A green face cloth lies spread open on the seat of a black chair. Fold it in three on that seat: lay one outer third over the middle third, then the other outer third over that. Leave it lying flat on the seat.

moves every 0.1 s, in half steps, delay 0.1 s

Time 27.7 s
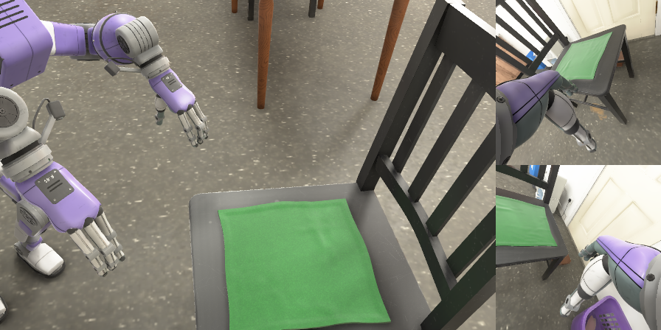C545 R443637347500600500580500440096t515488623i521606624m504606625r487607622e375587303 L464661440500600500420500560096t515512623i521394624m504394625r487393622e399642505

hold
R500506500e502512498 L500506500
R502520500e507538494 L500520500e500512500
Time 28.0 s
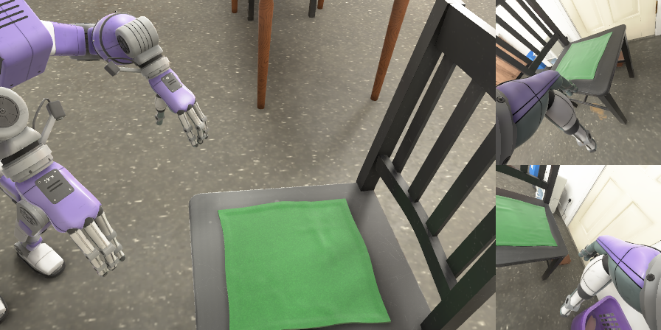C545 R443638347500600500580500440096t515488623i521606624m504606625r487607622e375587303 L464661440500600500420500560096t515512623i521394624m504394625r487393622e399642505

R502536500e510560491 L502536500e498524500
R500546500e510564491 L502544500e494532499
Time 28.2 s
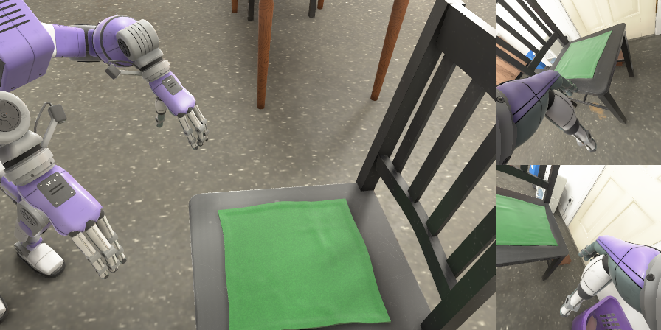C545 R443640347500600500580500440096t515488623i521606624m504606625r487607622e376591303 L464664440500600500420500560096t515512623i521394624m504394625r487393622e399643506

R500546500e509560494 L500548500e490532500
R500542500e507552494 L498542500e490528500
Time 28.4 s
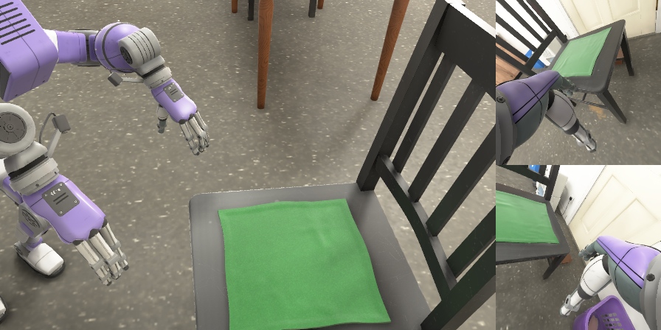C545 R443645347500600500580500440096t515488623i521606624m504606625r487607622e377597302 L464669440500600500420500560096t515512623i521394624m504394625r487393622e398647506

R498530500e505540497 L498530500e492518502
R498514500e502522500 L498514500e496504501
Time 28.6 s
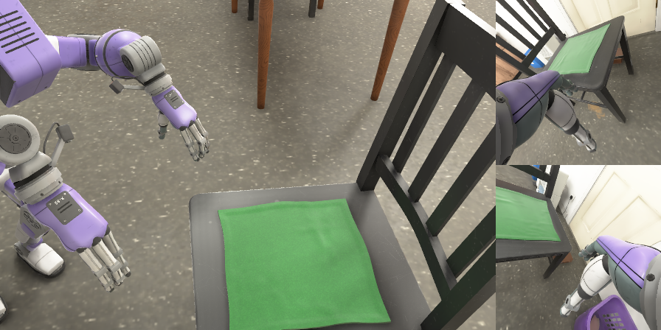C545 R443649347500600500580500440096t515488623i521606624m504606625r487607622e378603301 L464673440500600500420500560096t515512623i521394624m504394625r487393622e397650506

hold
R500502500
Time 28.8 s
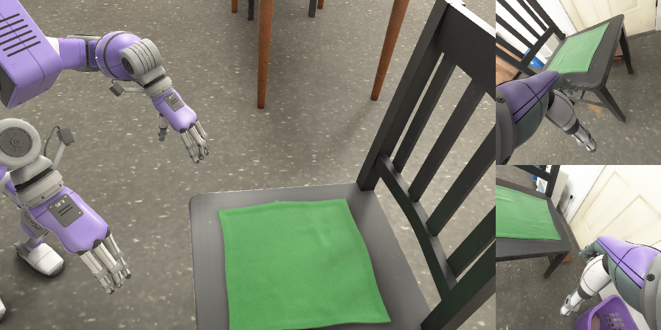C545 R443650347500600500580500440096t515488623i521606624m504606625r487607622e378606301 L464674440500600500420500560096t515512623i521394624m504394625r487393622e396650506

hold
hold
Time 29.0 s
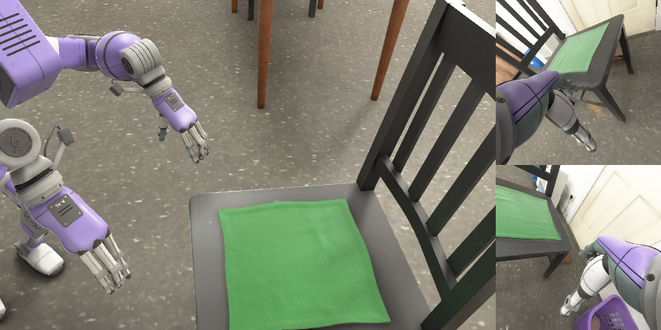C545 R443650347500600500580500440096t515488623i521606624m504606625r487607622e378606301 L464674440500600500420500560096t515512623i521394624m504394625r487393622e396650506

hold
Li501500500r500505501
Lm501500500r500528499
Li502500500m502500500r501560478
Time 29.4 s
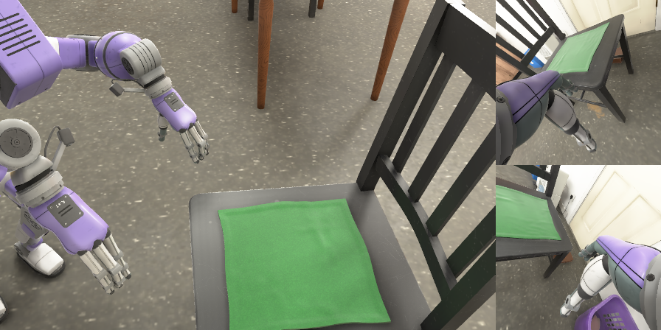C545 R443650347500600500580500440096t515488623i521606624m504606625r487607622e378606301 L464674440500600500420500560096t515512623i521394624m504394625r487394622e396650506

Lr502558452
Lr504533448
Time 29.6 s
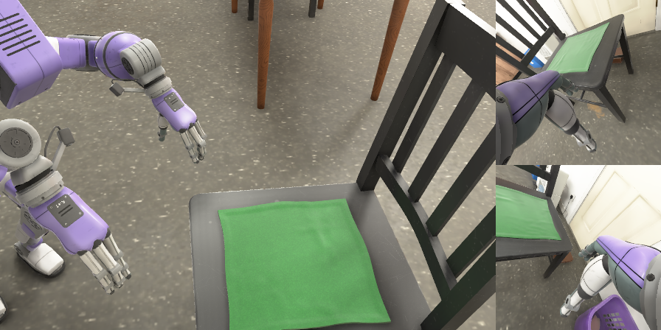C545 R443650347500600500580500440096t515488623i521606624m504606625r487607622e378606301 L464674440500600500420500560096t515512623i522395624m505394625r486427619e396650506

Lr502508471
Lr500501491
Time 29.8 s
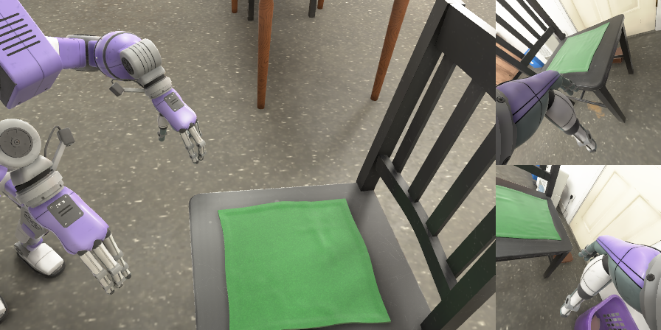C545 R443650347500600500580500440096t515488623i521606624m504606625r487607622e378606301 L464674440500600500420500560096t515512623i523394624m506394625r490460578e396650506

Lr500500496
hold
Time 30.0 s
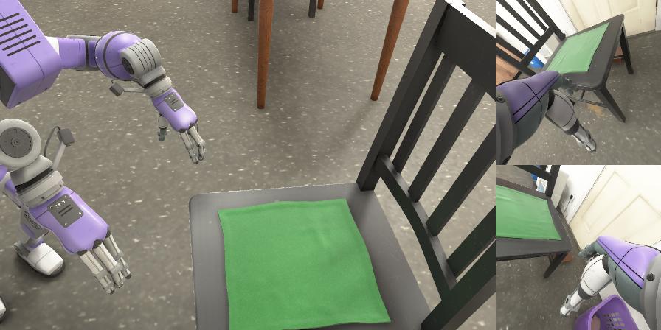C545 R443650347500600500580500440096t515488623i521606624m504606625r487607622e378606301 L464674440500600500420500560096t515512623i523394624m506394625r490460570e396650506

Ri501500500r500495501
Rm501500500r500472499
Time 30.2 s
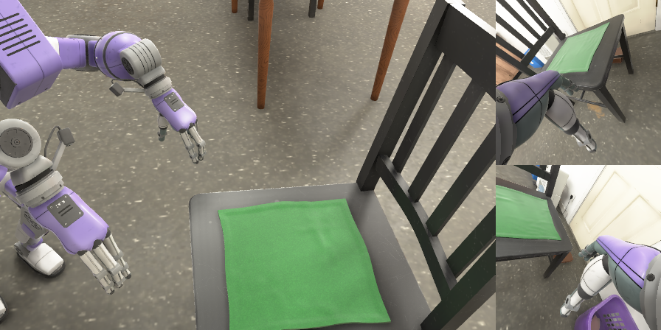C545 R443650347500600500580500440096t515488623i521606624m504606625r487607622e378606301 L464674440500600500420500560096t515512623i523394624m506394625r490460567e396650506

Ri502500500m502500500r501440477
Rr502442452
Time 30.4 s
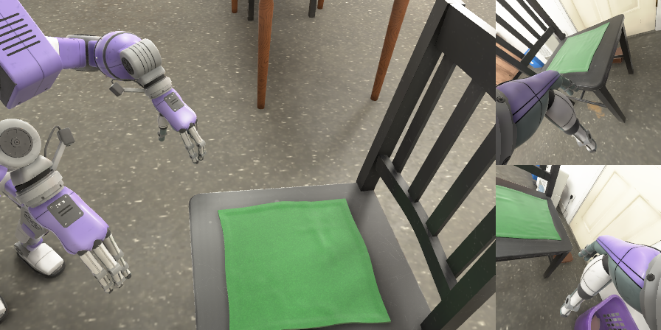C545 R443650347500600500580500440096t515488623i522605624m504606625r487597623e378606301 L464674440500600500420500560096t515512623i523394624m506394625r490460566e396650506

Rr505468452
Rr502493468
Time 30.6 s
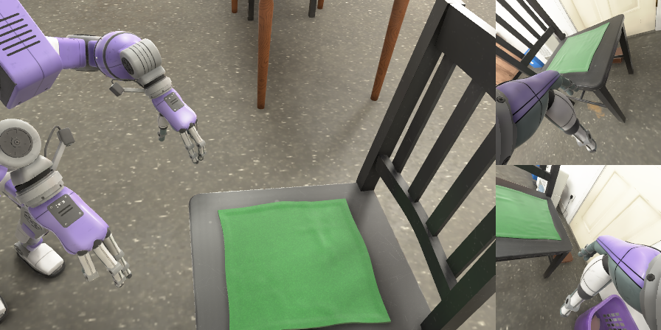C545 R443650347500600500580500440096t515488623i523605624m506606625r488547599e378606301 L464674440500600500420500560096t515512623i523394624m506394625r490460566e396650506

Rr500499488
Rr500500495
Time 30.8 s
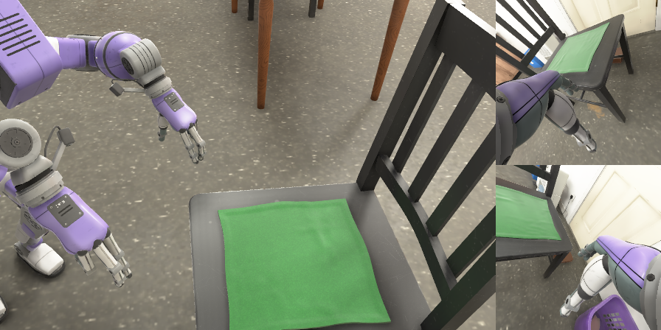C545 R443650347500600500580500440096t515488623i523606624m506606625r490541571e378606301 L464674440500600500420500560096t515512623i523394624m506394625r490460566e396650506

R501500504500498500500t500504501i500493501m500496500r500500498 L508498490500498498500t500496501i501507501m500504500
R503502514500494500500t500510501i500487501m500490500 L523494468495492495500t500490501i501513501m500510500
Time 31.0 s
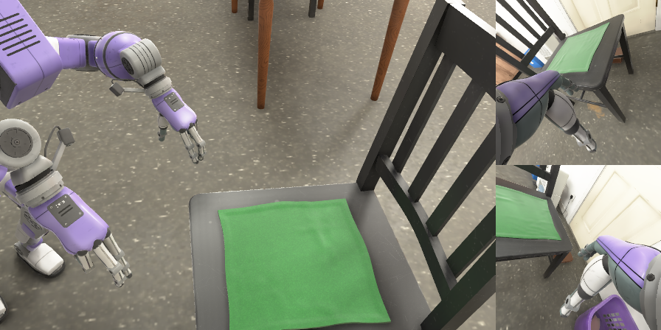C545 R443650347500600500580500440096t515488623i523606624m506606625r490540567e378606301 L464674440500600500420500560096t515512623i523394624m506394625r490460566e396650506

R507504523500490500500t500511501i501486501m500488500 L542490443492486492500t500489501i500514501m500512500
R511506530500488500500t500513500i501489500m500488500 L554486424489482488500t500487500i500512500m500512500
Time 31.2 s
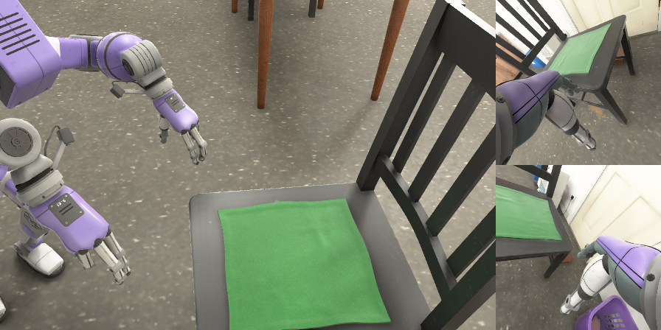C545 R443650348500600500581500441093t515492624i523598625m506602625r490540566e378606302 L466674437501600499419502558093t515508624i524402625m506398625r490460566e399650505

R512506534500488500500t500512500i500489500m500488500 L562486414487480487500t500488500i500511500m500512500
R510506535500486500500t500513500i500489500m500488500 L566488411486480485500t500487500i500511500m500512500
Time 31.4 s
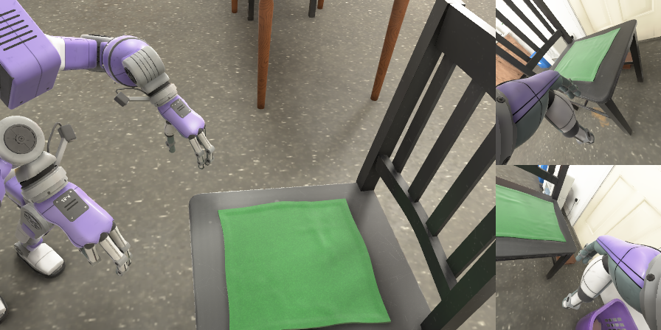C545 R444651351500600500583500445077t515500624i524590626m506594625r490540566e380606303 L471672429505600496415507553077t515500624i524410626m506406625r490460566e408649504

R510506533500486500500t500513500i500489500m501488500 L564490414489480486500t500487500i500511500m500512500
R508506525502490498500t500510500i500495500m501489500 L559494425492484492500t500490500i500505500m500511500e593468456
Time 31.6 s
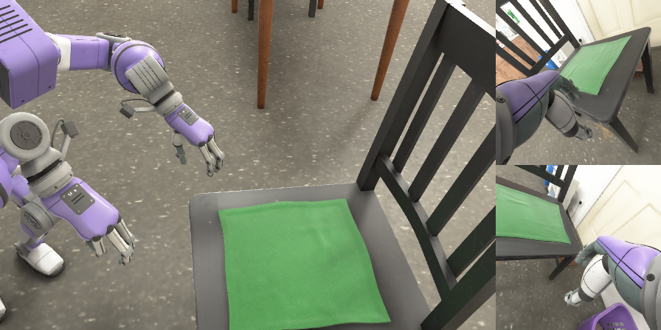C545 R445652355500600500586500449061t515508624i524583626m506586625r490540566e382606305 L478671420510599492412513546061t515492624i524418626m506414625r490460566e419646501

R507504521502492498500t500503500i500496500m500495500 L553500437495486497500t500497500i500504500m501505500e576492446
R506502519500492500500t500502500m500496500 L556504438498484502500t500498500m501503500e562542420
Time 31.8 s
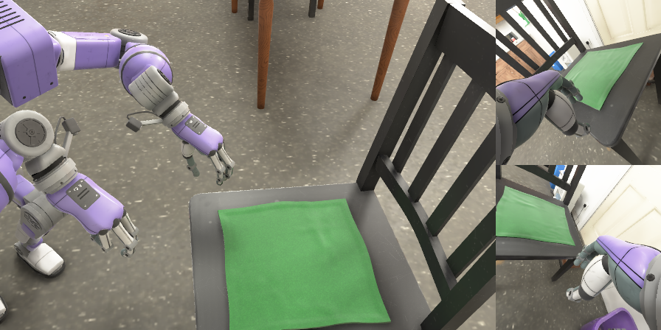C545 R446652358500600500588500452047t515516624i524577626m507579625r490540566e383607306 L484670412514599490410517540047t515484624i524423626m506421625r490460566e429642496

R506502519500492500500t500502500i500497500 L560510431501484506500t500498500i500503500e557570389
R506504519500492500500t500499500i500499500m500499500 L566514419504484509500t500501500i500501500m500501500
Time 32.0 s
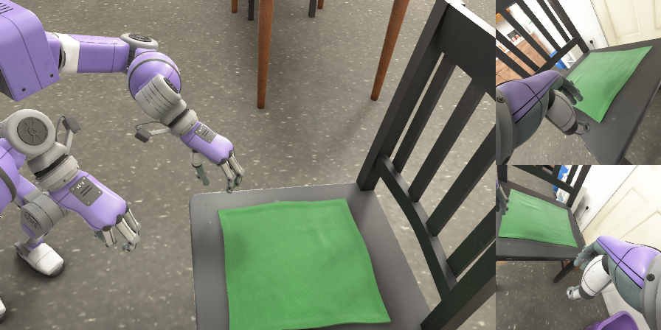C545 R447653360501600500589499455045t515516624i524576626m506576625r490540566e384607307 L490671406514599491408516535045t515484624i524424626m507424625r490460566e436645489

R506504519500492500500t500501500 L571514414504484509500t500499500i500499500
R507504521500492500500t500501500 L572516412504484509500t500499500i500499500
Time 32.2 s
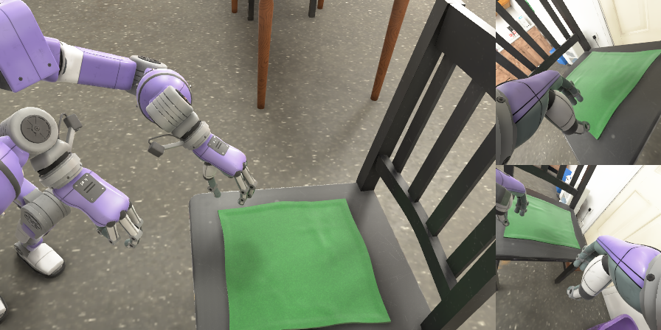C545 R448653362500600500591499458043t515517624i524575626m506575625r490540566e385607308 L499673396510599494405511528043t515483624i524426626m507424625r490460566e444654469

R507504521502490500500 L574518411506484509500
R507504523502490500500 L573520414506484509500
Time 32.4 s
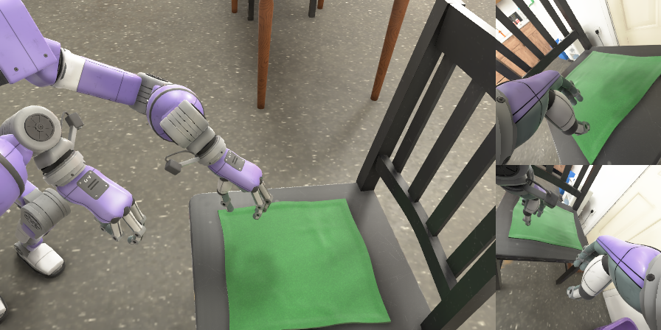C545 R448653364500600500592500460043t515517624i524575626m506575625r490540566e386607309 L504674389508600495403509524043t515483624i524425626m507424625r490460566e447655462

R506504519500492500500 L565526424506486507500
R504502518500494498500 L555534434503488505500
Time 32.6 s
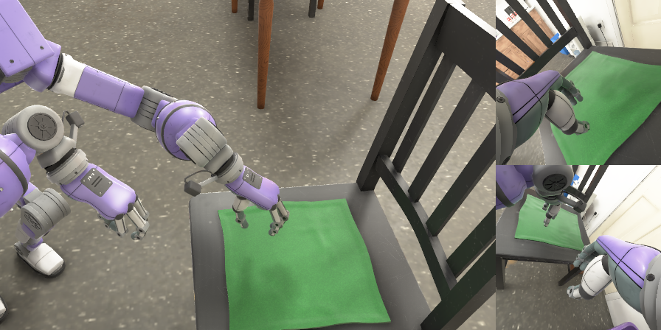C545 R449654366500600500593500463042t515518624i524575626m506575625r490540566e387608310 L512676381504600498402504519042t515482624i524425626m507424625r490460566e451655448

R503502512500496498500 L542546449
R502502510500496500500 L527546465
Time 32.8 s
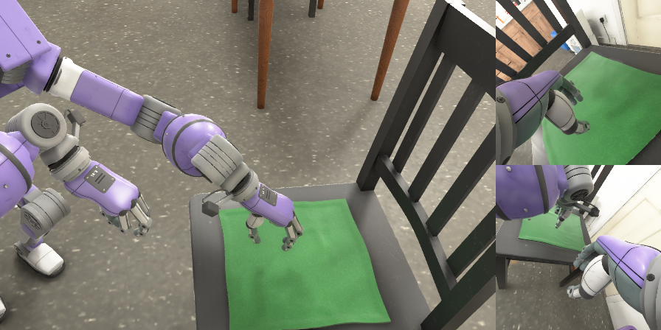C545 R449654368501600500594499466042t515518624i524575626m506575625r490540566e388608311 L518679374501600500401501514042t515482624i524425626m507425625r490460566e452653438

L512532483
hold
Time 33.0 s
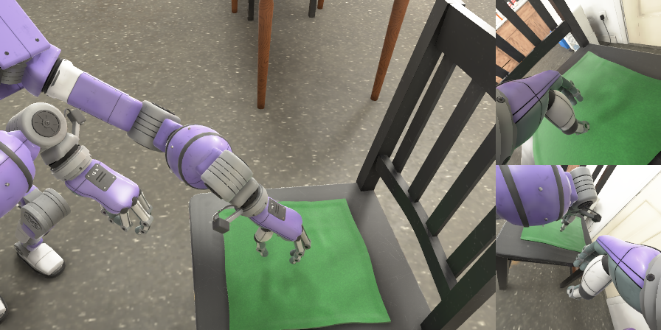C545 R450654369501600500594499467042t515518624i524575626m506575625r490540566e388608311 L521684370501600500401501513042t515482624i524425626m507425625r490460566e452653433

hold
hold
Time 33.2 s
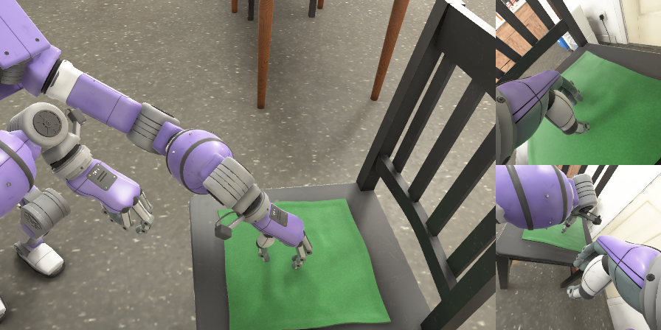C545 R450654369501600500594499467042t515518624i524575626m506575625r490540566e388608311 L521685369501600500401501513042t515482624i524425626m507425625r490460566e452654432

L500502500
L500510500
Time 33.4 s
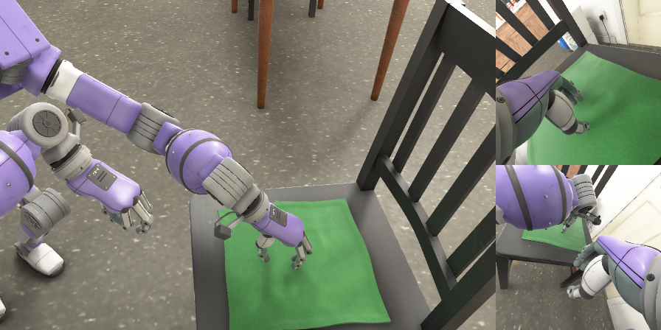C545 R450654369501600500594499467042t515518624i524575626m506575625r490540566e388608311 L521685369502600500401502513042t515482624i524425626m507425625r490460566e452654432

L500514500
L498514500
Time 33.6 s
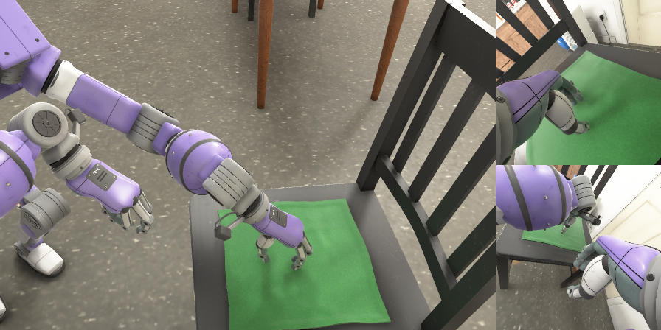C545 R450654369501600500594499467042t515518624i524575626m506575625r490540566e388608311 L521686369502600500401502513042t515482624i524425626m507425625r490460566e452654432

L498508500
L500506500
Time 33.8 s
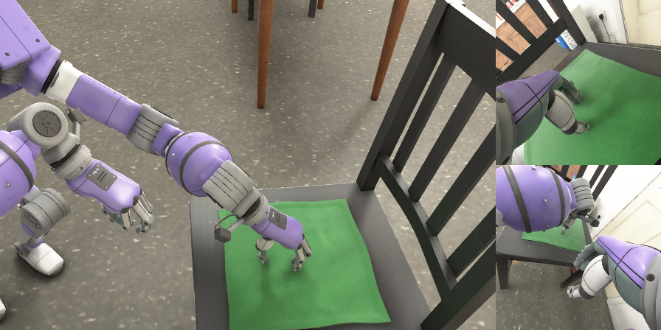C545 R450654369501600500594499467042t515518624i524575626m506575625r490540566e388608311 L521687369502600500401502514042t515482624i524425626m507424625r490460566e451655432

L500506500
L500508500
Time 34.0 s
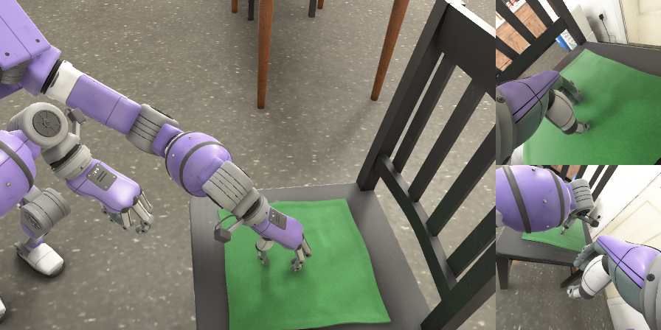C545 R450654369501600500594499467042t515518624i524575626m506575625r490540566e388608311 L521688369502600499401502513042t515482624i524425626m507425625r490460566e451655432

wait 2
L496506499
L481506498
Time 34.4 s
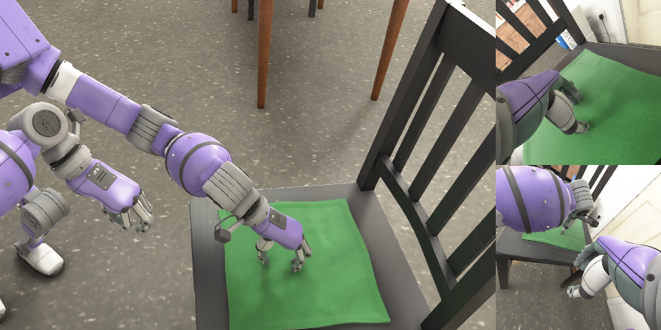C545 R450654369501600500594499467042t515518624i524575626m506575625r490540566e388608311 L521688369502600499401502513042t515482624i524425626m507425625r490460566e451655432

L464506496
L452504495t500501500i500501499m499501500
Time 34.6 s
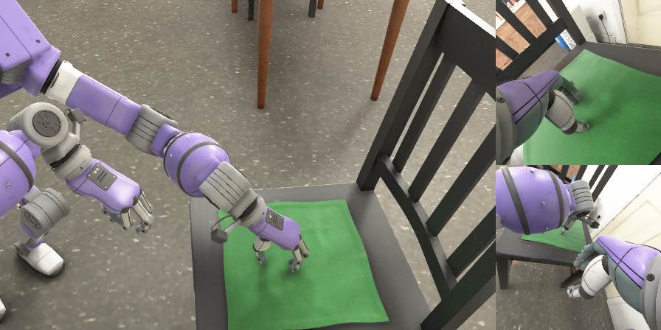C545 R450654369501600500594499467042t515518624i524575626m506575625r490540566e388608311 L519688369502600499401502513041t515480624i524424626m507424625r490460566e451655432

L452504495
L470506496
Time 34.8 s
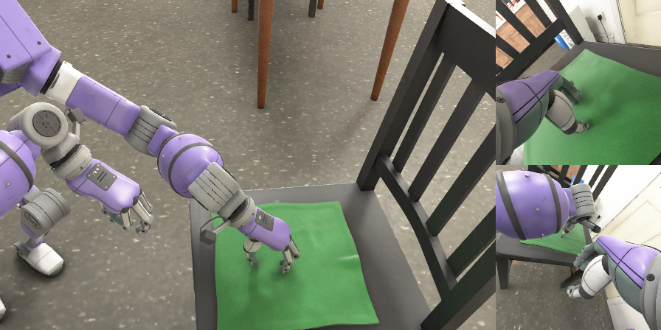C545 R450654369501600500594499467042t515518624i524575626m506575625r490540566e388608311 L514688368502600499401502513041t515480624i524425625m506425625r490460566e450657434

hold
Lt500502501
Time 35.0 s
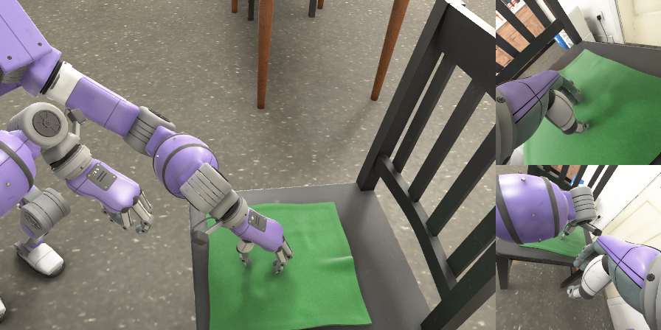C545 R450654369501600500594499467042t515518624i524575626m506575625r490540566e388608311 L512688368502600499401502513040t515480624i524425625m506425625r490460566e449659435

Lt500503501i500500501
R507504505500498500500 L500498502m501501500
R525514519500488500500 L503480505500498502500t501504500
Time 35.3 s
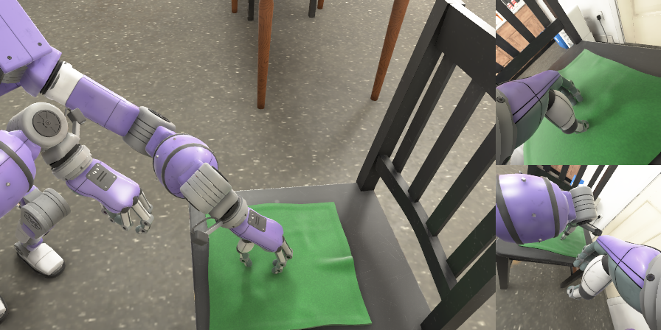C545 R450654369501600500594499467042t515518624i524575626m506575625r490540566e388608311 L512688368502600499401502513040t514480624i524425625m506425625r490460566e449659435

R545526535500478500500 L509460512500496500500
R556534547502472498500 L520446524500494500500t500501500m500499500
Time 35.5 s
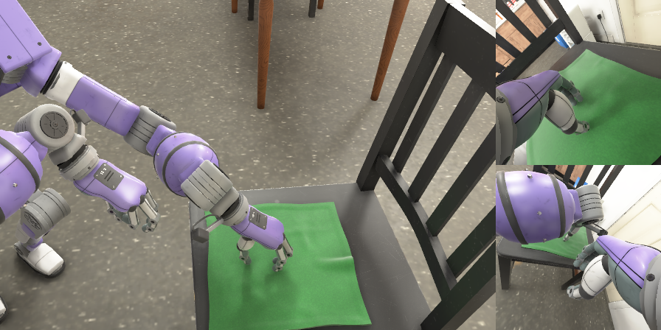C545 R453656372500600500596500472042t515518624i524575626m506575625r490540566e389609312 L512685369501600500401501513043t515483625i524425626m506426625r490460566e449658435

R560536548502470498500 L532448540500492500500t500499500m500499500
R550532540502476498500 L548464559500490500500t500498500
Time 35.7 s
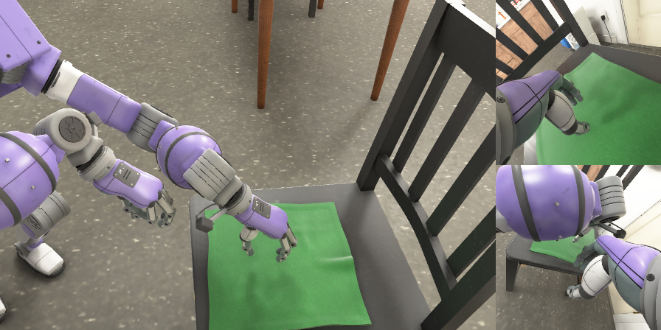C545 R459660377501600500598499482042t515518624i524575626m506575625r490540566e392611316 L515680371502600500401502510043t515483625i524425626m507425625r490460566e450656435

R540524532500480498500 L560480575500488500500
R535520527500484498500 L566490581500486500500
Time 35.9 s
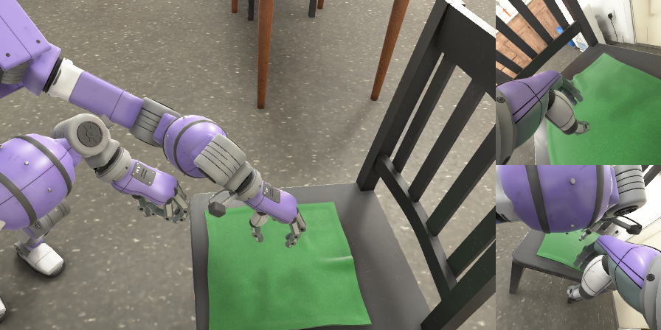C545 R464663380501600501600499490042t515518624i524575626m506575625r490540566e394613320 L520676378502600500400502507042t515482625i524425626m507425625r490460566e452654437

R535520527502484498500 L566490583502486500500e513474532
R533520527502484500500 L566490581500486500500e515470529
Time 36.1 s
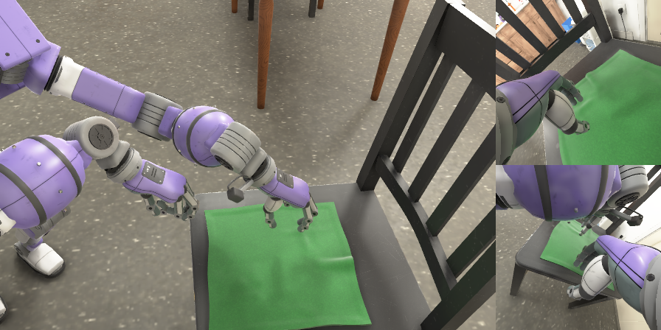C545 R468665383501600500600499496042t515518624i524575626m506575625r490540566e396614322 L527675386501600500400501501042t515482625i524425626m507425625r490460566e453652440

R533520527502484500500 L566490581500486500500
R533520527500484498500 L566492581500486500500
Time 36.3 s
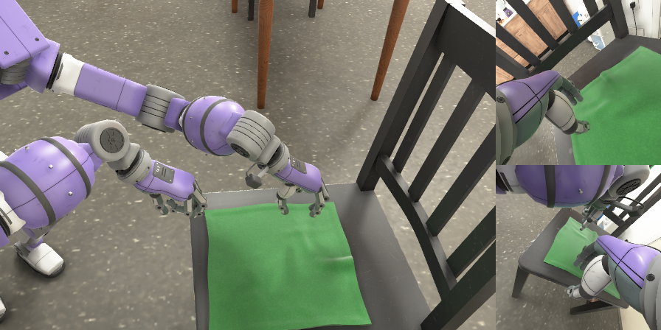C545 R471667386501600501600499502042t515518624i524575626m506575625r490540566e397616325 L533674395501600500400501497042t515482625i524425626m507425625r490460566e455649443

R532522525500486498500 L565494579502488500500
R531528526500488498500 L557506569500490500500
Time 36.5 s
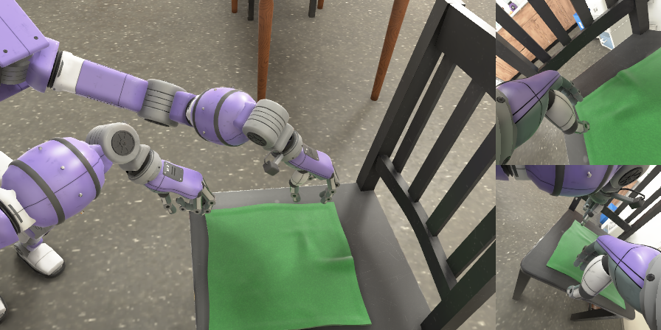C545 R474669389501600501600499508042t515518624i524575626m506575625r490540566e399617328 L540674403501600500400501492042t515482625i524425626m507425625r490460566e456646445

R531536526502490500500 L546520557500492498500
R530544524 L535536543
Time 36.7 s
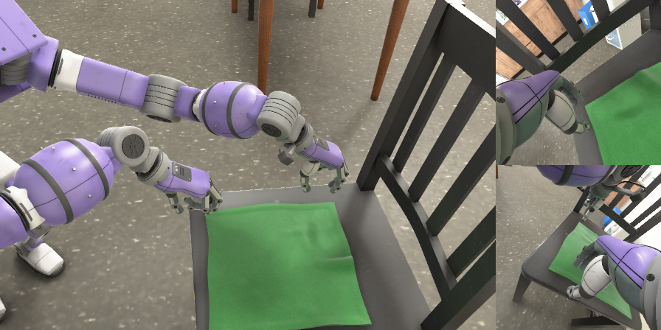C545 R478672391501600501599499512042t515518624i524575626m506575625r490540566e400619332 L546675410500600500401500488042t515482625i524425626m507425625r490460566e457643445

R527542519e508534537 L523538530
R515526511e503526522 L511528514
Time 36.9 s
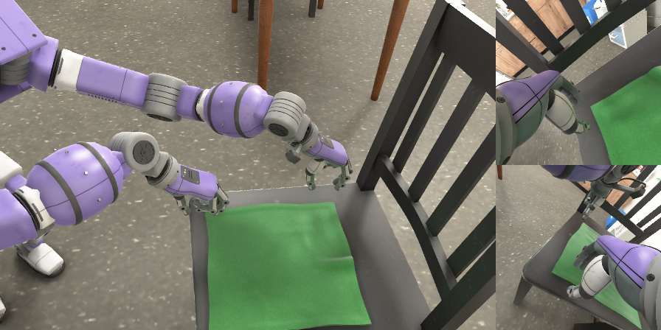C545 R481677394501600502599499513042t515518624i524575626m506575625r490540566e401621336 L549678414501600500401501487042t515482625i524425626m507425625r490460566e458642445

hold
hold
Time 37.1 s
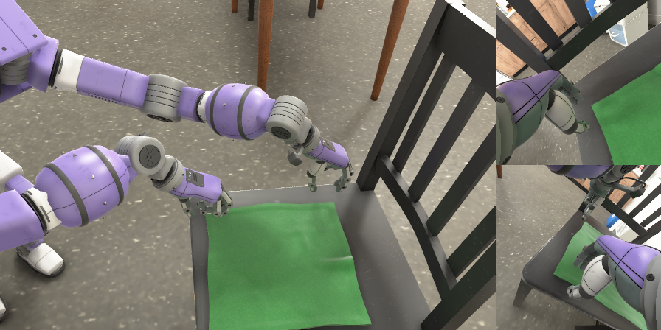C545 R482679395501600502599499513042t515518624i524575626m506575625r490540566e402624339 L550681415501600500401501487042t515482625i524425626m507425625r490460566e458643445

hold
R503506505502500500500 L501504496
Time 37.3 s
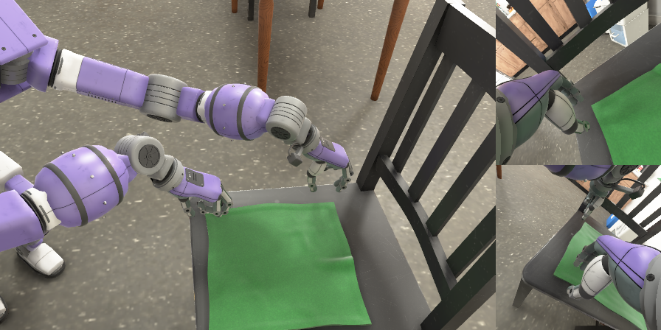C545 R482679395501600502599498513042t515518624i524575626m506575625r490540566e402625339 L550681415501600500401501487042t515482625i524425626m507425625r490460566e458643445

R509520523510500498500 L508516482
R512536536514500497500 L512530471
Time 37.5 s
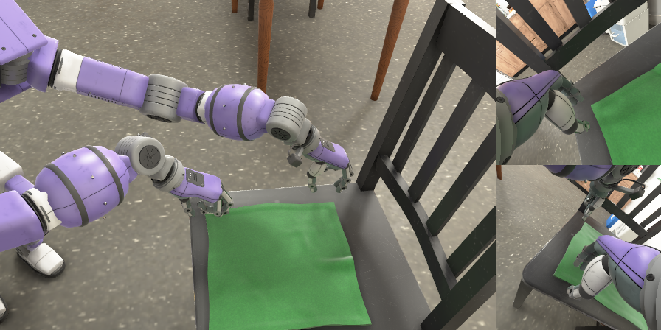C545 R482680396502600503599498513042t515518624i524575626m506575625r490540566e402625339 L550681415501600500401501487042t515482625i524425626m507425625r490460566e458643445

R512546534514500499500 L512538471502502500500
R508544525510498498500 L508536480
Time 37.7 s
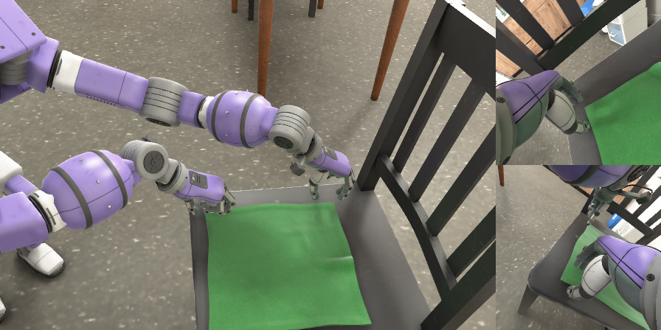C545 R484684400502600508599496513042t515518624i524575626m506575625r490540566e402628342 L552685411501600500401501487042t515482625i524425626m507425625r490460566e458642441

R505532511506500499500 L506524488
R501516504 L501514496
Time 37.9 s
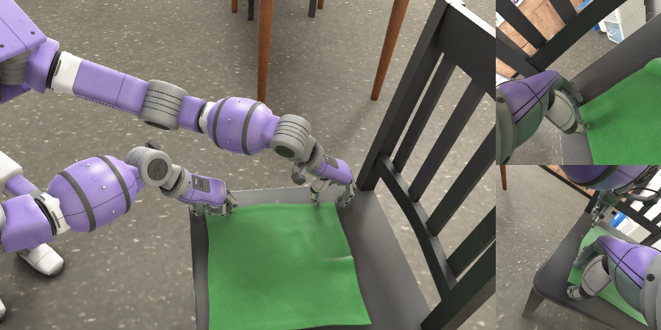C545 R485688402503599511599495513042t515518624i524575626m506575625r490540566e402631344 L552688410501600501401501488042t514482624i524425626m507425625r490460566e458642437

R500514500 L500514500
R500512500 L500512500
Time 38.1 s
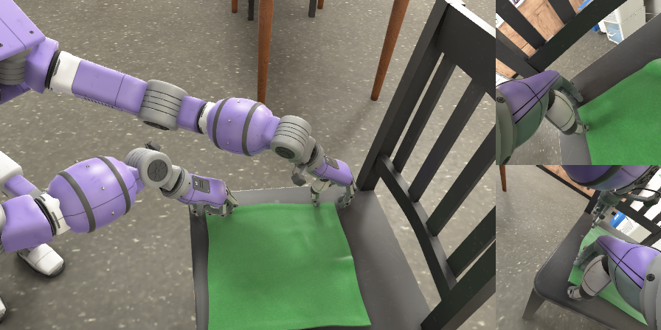C545 R485688402503599512599495513042t514518624i524575626m506575625r490540566e402632345 L552688409501600501401501488043t513482624i524425626m507425625r490460566e458641436

R500510500t501501500 Lt503499500
hold
Lt504498500
hold
Rm500501501
Rt502502501 Lt505498500
Rt501504501i500498500m500498501 Lt503496500i500502500m500503500
R502508500t501505500i500497500m500498500r500500499 L498512500t502496500i500503500m500502500r500500499
